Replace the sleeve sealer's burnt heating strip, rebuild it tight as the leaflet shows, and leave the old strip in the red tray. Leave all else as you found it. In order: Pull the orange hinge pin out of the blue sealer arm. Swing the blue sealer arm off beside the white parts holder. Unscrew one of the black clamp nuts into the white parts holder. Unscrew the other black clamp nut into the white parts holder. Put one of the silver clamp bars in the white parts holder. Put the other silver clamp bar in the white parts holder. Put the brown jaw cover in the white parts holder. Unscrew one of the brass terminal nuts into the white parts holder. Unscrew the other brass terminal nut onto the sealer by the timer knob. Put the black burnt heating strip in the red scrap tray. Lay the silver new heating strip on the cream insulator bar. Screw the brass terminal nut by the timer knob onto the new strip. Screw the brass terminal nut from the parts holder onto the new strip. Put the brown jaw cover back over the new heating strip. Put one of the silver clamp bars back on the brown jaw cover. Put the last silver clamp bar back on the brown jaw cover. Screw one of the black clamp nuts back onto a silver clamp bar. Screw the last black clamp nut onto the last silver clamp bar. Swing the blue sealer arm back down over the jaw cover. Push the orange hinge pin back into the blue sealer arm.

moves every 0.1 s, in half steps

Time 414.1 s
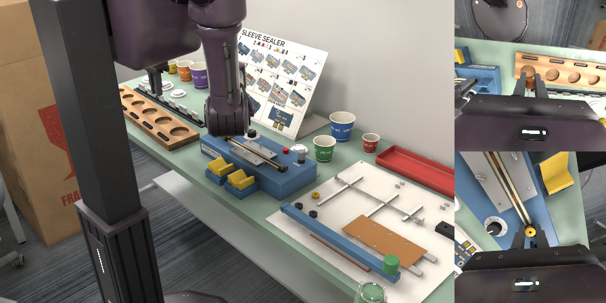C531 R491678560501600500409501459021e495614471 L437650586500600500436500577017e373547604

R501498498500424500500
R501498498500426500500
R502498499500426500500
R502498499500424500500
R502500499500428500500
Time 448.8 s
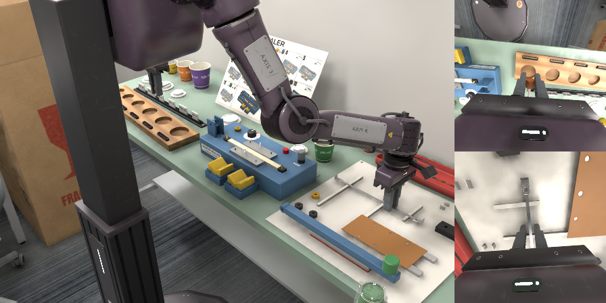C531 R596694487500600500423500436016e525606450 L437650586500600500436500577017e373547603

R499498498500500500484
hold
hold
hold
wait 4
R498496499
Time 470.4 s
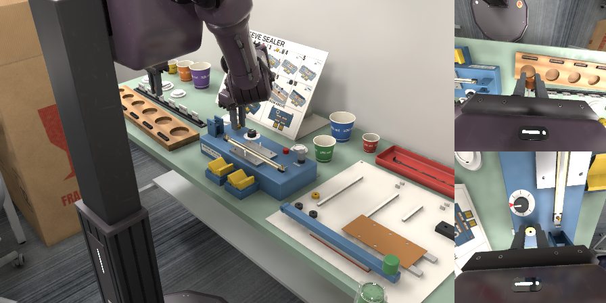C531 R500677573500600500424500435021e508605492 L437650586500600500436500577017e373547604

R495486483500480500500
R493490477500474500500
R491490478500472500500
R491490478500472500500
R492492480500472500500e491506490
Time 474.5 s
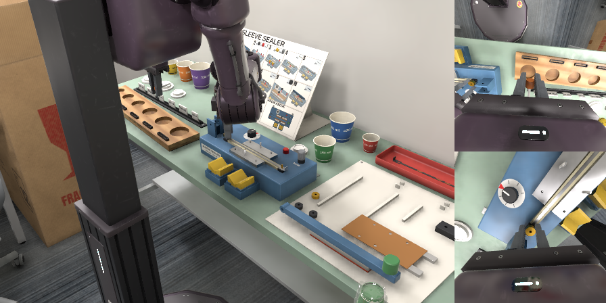C531 R492676561500600500487500401021e501611480 L437650586500600500436500577017e373547604

hold
hold
hold
R501494498502514499500
R501496496502528499500
R501498496500540500500
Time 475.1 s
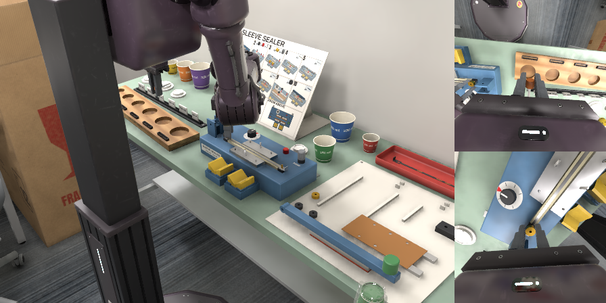C531 R492676561500600501477501403021e500612479 L437650586500600500436500577017e373547604

R499498496500550500500
R499500496500554500500
R499500496500554500500
R499500496500554500500
R499498496501554498500
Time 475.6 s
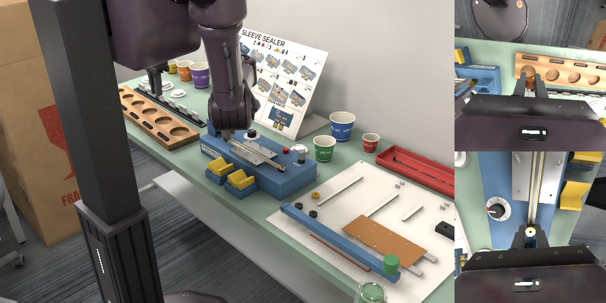C531 R492676560500600500436500423021e497613475 L437650586500600500436500577017e373547604

R499498496502554499500
R499500496500554500500
R499500496500554500500
R499500496502552499500
R499500496502552499500
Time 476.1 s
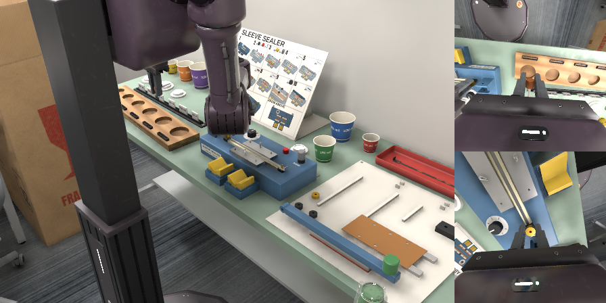C531 R491676560500600500405500469021e495613472 L436650586500600500436500577017e373547604

R499500496500552500500
R499498498500546500500
R499498498500534500500
R499498498500518500500
hold
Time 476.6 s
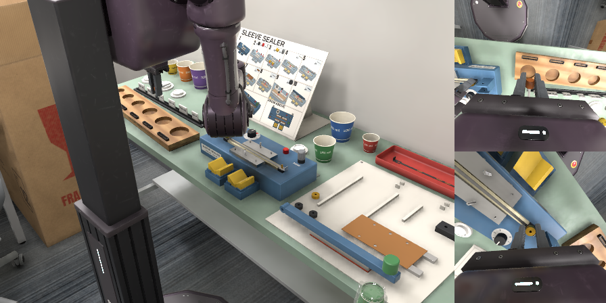C531 R491676559500600500400500505021e494614470 L437650586500600500436500577017e373547604

hold
hold
R501498498500500500514
R501498498500500500508
hold
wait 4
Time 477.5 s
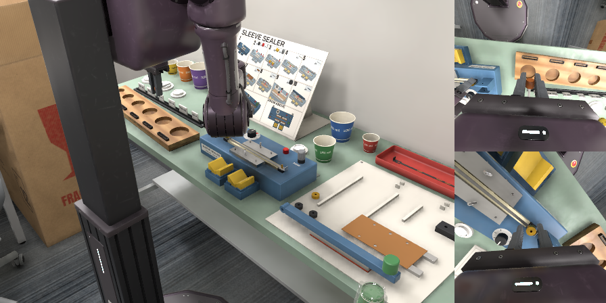C531 R491676560500600499400500506029e494614470 L437650586500600500436500577017e373547604

hold
hold
R499500498500476500500
R501502498500450500500
R501502498500430500500
R501500498500414500500
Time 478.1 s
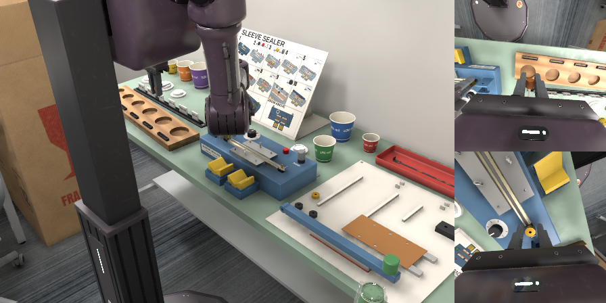C531 R491677560501600499404500473029e495613472 L437650586500600500436500577017e373547604

R504500501500408500500
R504502501500408500500
R504500501501408502500
R502500499501410502500
R502500499500424500500
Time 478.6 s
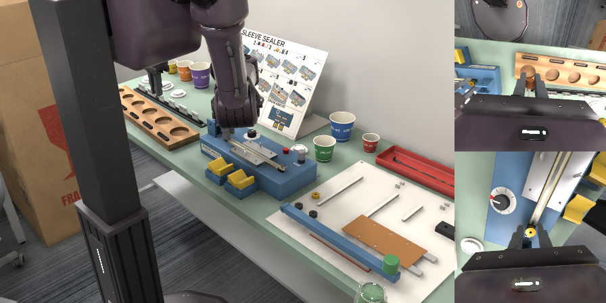C531 R492677560500600500467500406029e500612477 L437650586500600500436500577017e373547604

R501500498500442500500
R501498498500468500500
R499498498500490500500
hold
R499498496500500500500
hold
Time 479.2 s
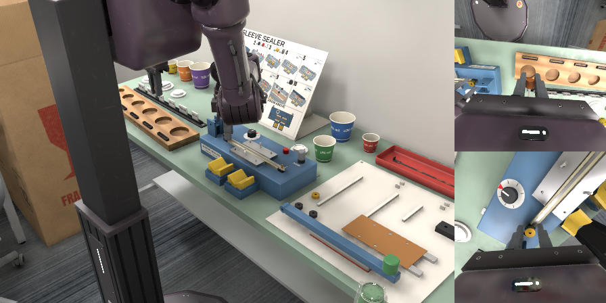C531 R492677560500600500488500401029e502611479 L437650586500600500436500577017e373547604

R499500498500500500471
hold
hold
hold
hold
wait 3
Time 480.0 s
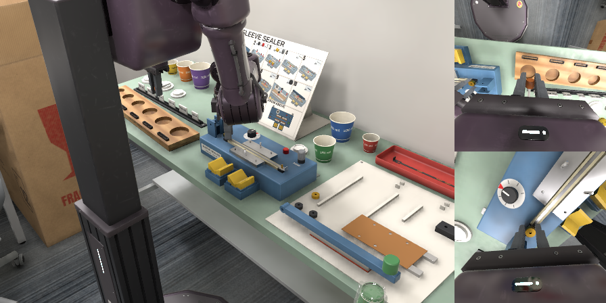C531 R492677561500600500487500401021e502611480 L437650586500600500436500577017e373547604

R501498496500520500500
R501498496500542500500
R498498494500558500500
R498498494500568500500
R498498494500574500500
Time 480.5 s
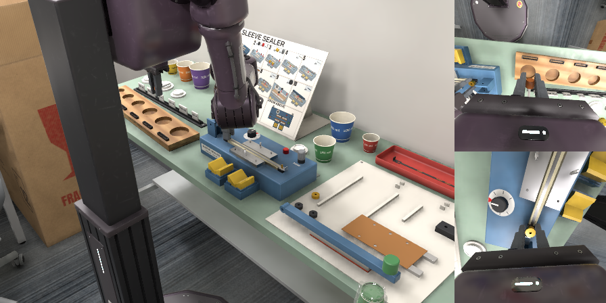C531 R492677560501600500449500414021e499612476 L437650586500600500436500577017e373547604

R498498494502576499500
R498498494502576499500
R499498496500576500500
R497498497500576500500
R497498497500572500500
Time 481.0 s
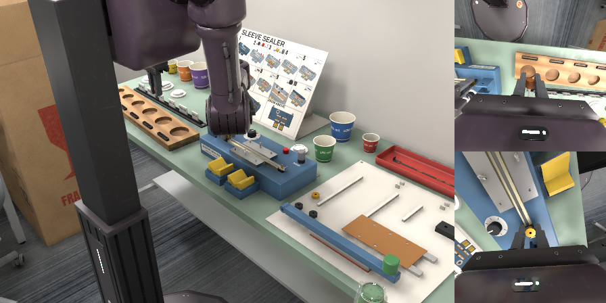C531 R491677560501600500405501470021e496613472 L436650586500600500436500577017e373547604

R497498497500562500500
R497498497502548499500
R499498498500526500500
hold
hold
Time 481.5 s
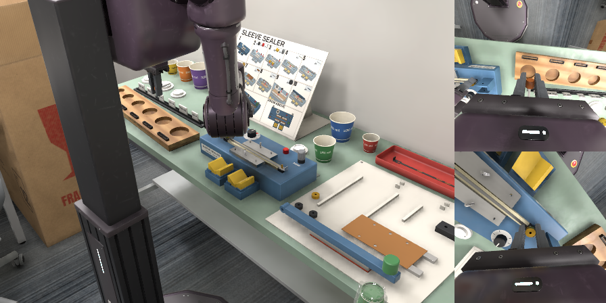C531 R491677559501600499400501506021e494614470 L437650586500600500436500577017e373547604

R499498498502500499515
R499498498502500499508
hold
hold
hold
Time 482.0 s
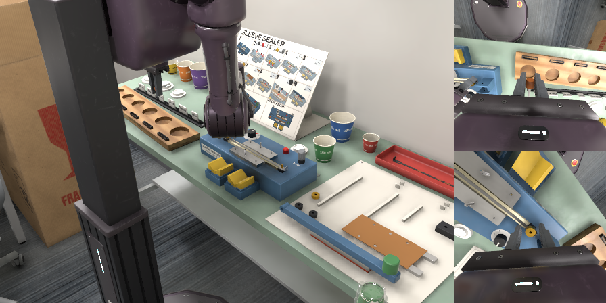C531 R491677560501600500400501506032e494614470 L437650586500600500436500577017e373547604

hold
hold
hold
R501498498500476500500
R503498497500450500500
R503500497500428500500
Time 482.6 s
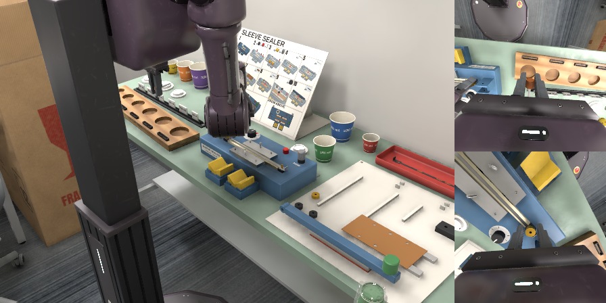C531 R491677560501600500401501487029e495614471 L437650586500600500436500577017e373547604

R504500499500414500500
R504498501500408500500
R504498501498408501500
R502498501498408501500e519492534
R502498499500410500500
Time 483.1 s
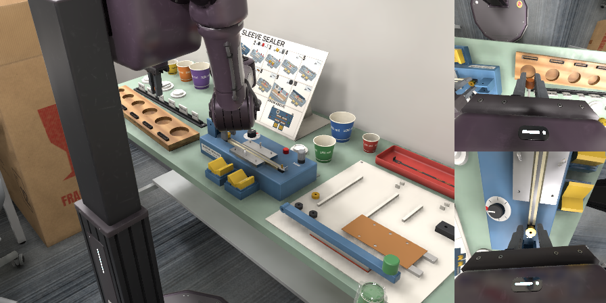C531 R492677560501600500445500416029e499612476 L437650586500600500436500577017e373547604

R502498499500424500500
R502498499501442502500
R499498498501468502500
R499498496500490500500
hold
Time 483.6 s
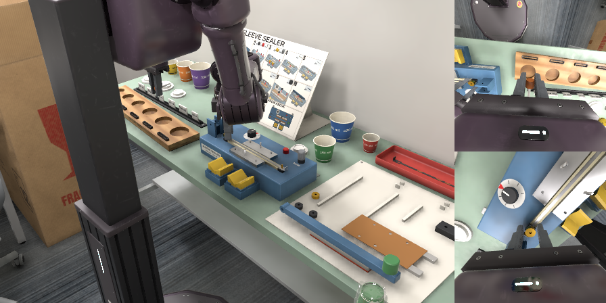C531 R492677561500600500488500401029e502611480 L437650586500600500436500577017e373547604

hold
R499500498500502500471
hold
hold
hold
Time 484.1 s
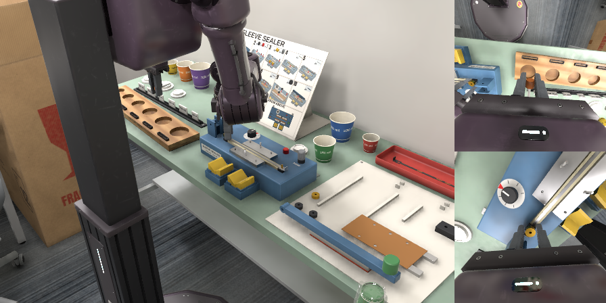C531 R492677561500600500487500401021e502611480 L437650586500600500436500577017e373547604

hold
hold
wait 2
R501498496500518500500
R501498496500540500500
R499498496500558500500
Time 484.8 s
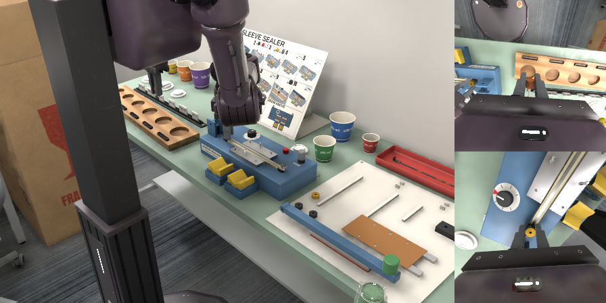C531 R492677561500600500473500404021e501612479 L437650586500600500436500577017e373547604

R498498494500570500500
R498498494500574500500
R499498496500574500500
R499498496502576499500
R499498496502576499500
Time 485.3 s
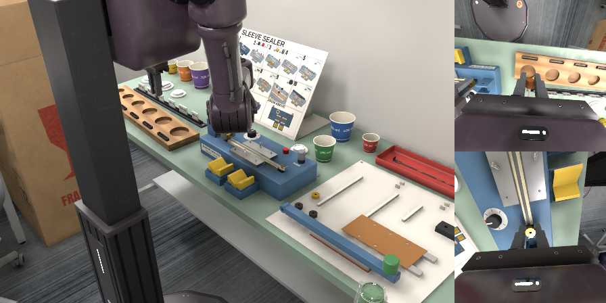C531 R491677560501600500413501450021e497613473 L436650586500600500436500577017e373547604

R499498496500574500500
R499498496500572500500
R499498496500562500500
R499498498500548500500
R499498498500526500500
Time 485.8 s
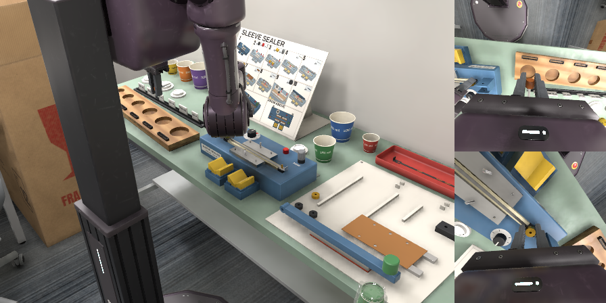C531 R491677559500600499400500505021e494614471 L436650586500600500436500577017e373547604

hold
hold
R501498498502500499514
R501498498502500499508
hold
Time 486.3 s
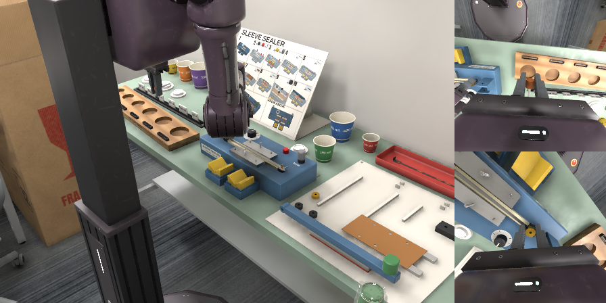C531 R491677559500600500400500507024e494614470 L437650586500600500436500577017e373547604

R501498498500498500500
hold
hold
hold
hold
hold
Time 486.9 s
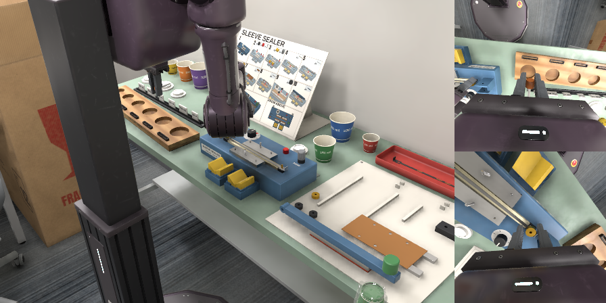C531 R491677560500600500400500506029e494614470 L437650586500600500436500577017e373547604

R501500498500476500500
R501500498500450500500
R502498499500428500500
R504496499500414500500
R504498499500408500500
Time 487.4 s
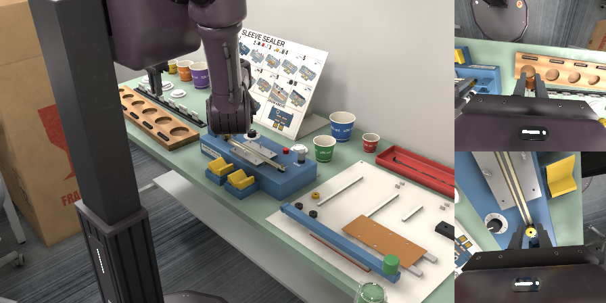C531 R492677560501600500414501448029e496613472 L437650586500600500436500577017e373547604

R502500499500408500500
R502498501500408500500
R502500499500410500500
R502498499500424500500
R499498498498442501500
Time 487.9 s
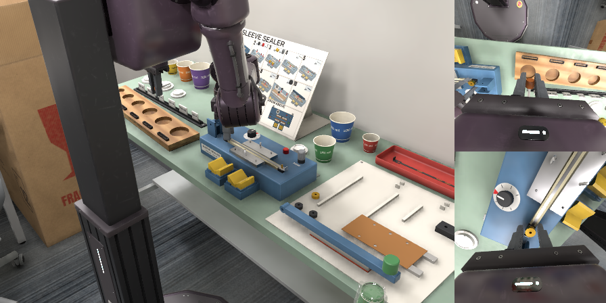C531 R492677561501600500478501402029e501612478 L437650586500600500436500577017e373547604

R499498498498468501500
hold
hold
hold
R499500498500500500471
hold
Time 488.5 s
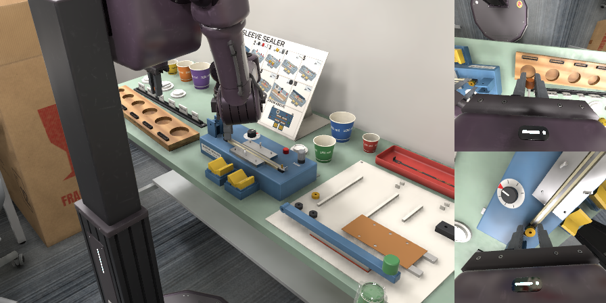C531 R492677561501600500487500401029e502611480 L437650586500600500436500577017e373547604

R499498498
hold
hold
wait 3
R501498496502520501500
R501498496502540501500
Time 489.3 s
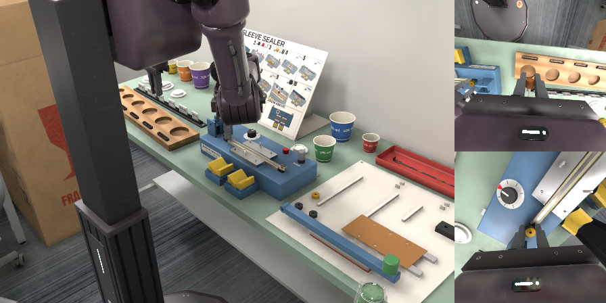C531 R492677561501600500485500401021e501611479 L437650586500600500436500577017e373547604

R500498494500558500500
R500498494500570500500
R498498494500574500500
R498498494500576500500
R498498494500576500500
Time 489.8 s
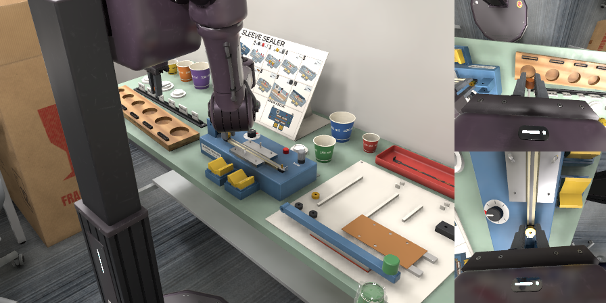C531 R492677560500600500426500433021e497613474 L436650586500600500436500577017e373547604

R498498494500574500500
R499498496500574500500
R499498496500572500500
R499498496500562500500
R499498496500548500500
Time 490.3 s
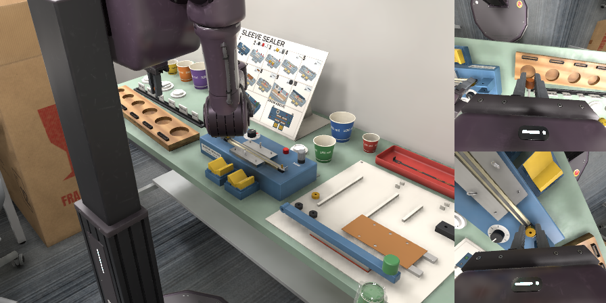C531 R491677560500600500400500494021e494614471 L436650586500600500436500577017e373547604

R499498498500526500500
R501498498500508500500
hold
hold
R501498498499500498514
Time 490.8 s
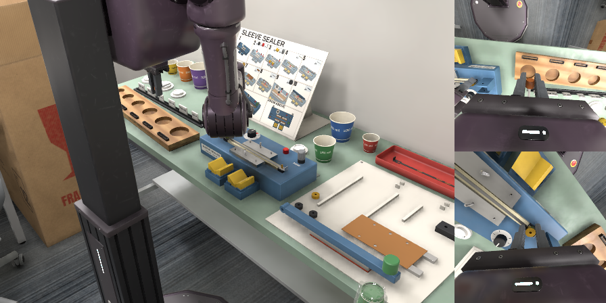C531 R491677560500600500400500506021e494614470 L437650586500600500436500577017e373547604

R501498498499500498508
hold
R501498498502498499500
hold
hold
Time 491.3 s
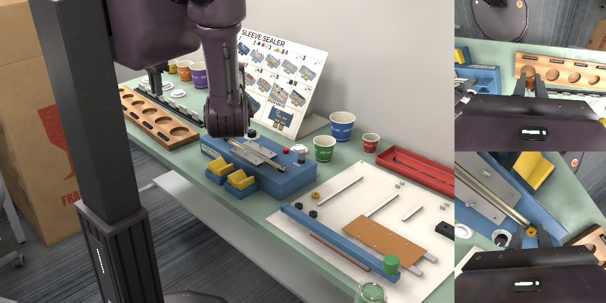C531 R491677560501600500400501506029e494614470 L437650586500600500436500577017e373547604

hold
hold
R501498498500476500500
R501498498500450500500
R501500498500428500500
R502500499500414500500
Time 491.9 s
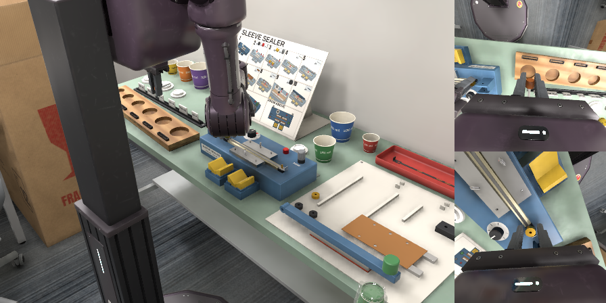C531 R491677560501600500404501472029e495614471 L437650586500600500436500577017e373547604

R504498501500408500500
R502498501498408501500
R502498499498408501500e518492532
R502498499500410500500
R504498499500424500500
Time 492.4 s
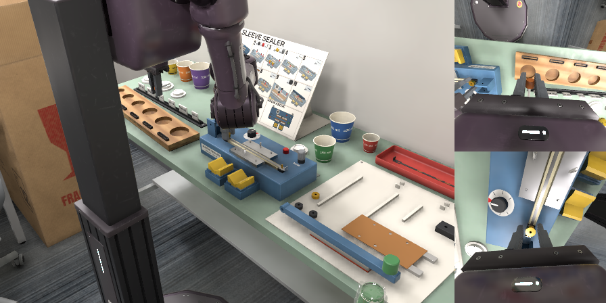C531 R492677560501600500461501408029e500612477 L437650586500600500436500577017e373547604

R501500498501442502500
R499500498501468502500
R499498498500490500500
R499498496
hold
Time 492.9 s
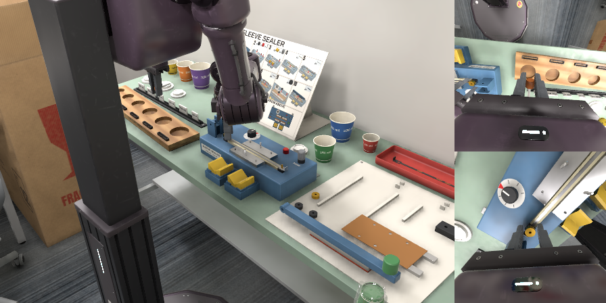C531 R492677561500600500488500401029e502611480 L437650586500600500436500577017e373547604

R501500498500502500471
hold
hold
hold
hold
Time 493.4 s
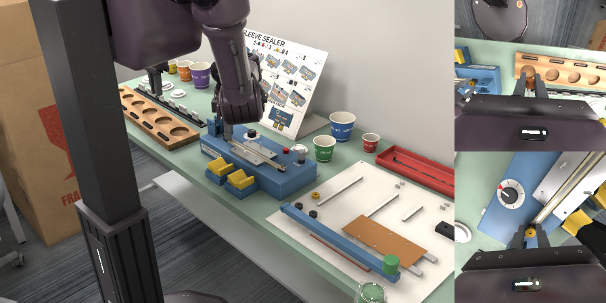C531 R492677561500600500487500401022e502611480 L437650586500600500436500577017e373547604

R499498496
hold
hold
R499498496500518500500
R498498494500540500500
R498496494500558500500
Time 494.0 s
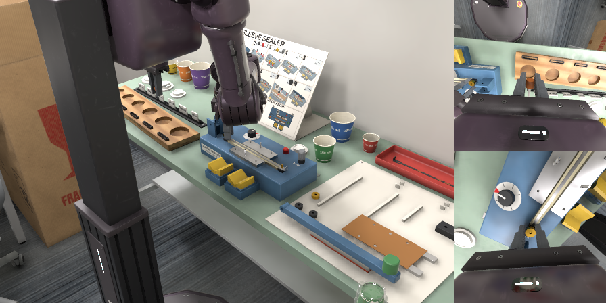C531 R492677560500600500472500404021e501612478 L437650586500600500436500577017e373547604

R498496494500570500500
R496496495500574500500
R496496495500576500500
R496496495500576500500
R494498495500576500500
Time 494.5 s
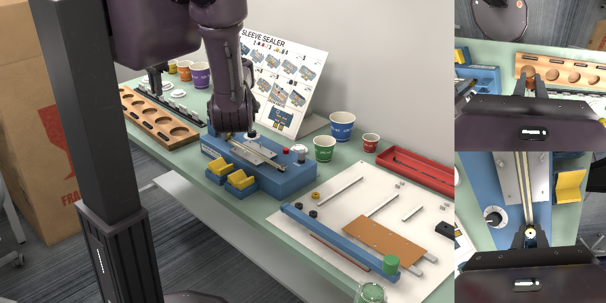C531 R492677560501600500417500444021e497613473 L437650586500600500436500577017e373547604

R495498497502576499500
R495498497502574499500
R497498497501564502500
R498496499501548502500
R498496499500528500500
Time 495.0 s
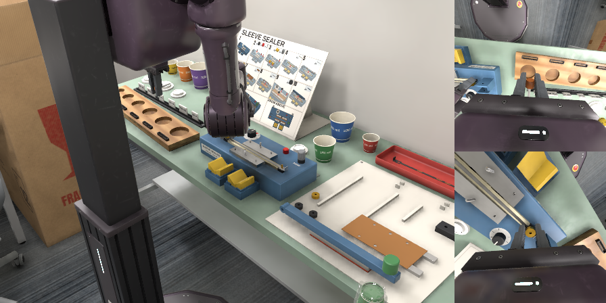C531 R491677559501600499400501502021e494614470 L436650586500600500436500577017e373547604

hold
hold
hold
R499496498502500499514
R499496498502500499508
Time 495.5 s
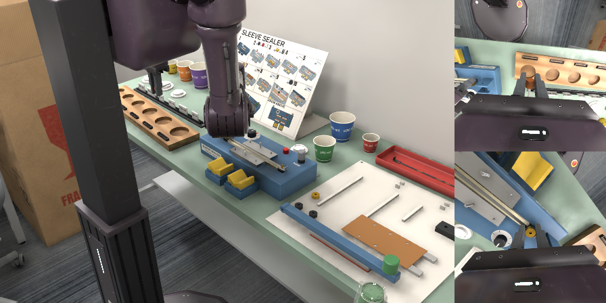C531 R491677559501600500400501506021e494614470 L437650586500600500436500577017e373547604

hold
hold
hold
hold
hold
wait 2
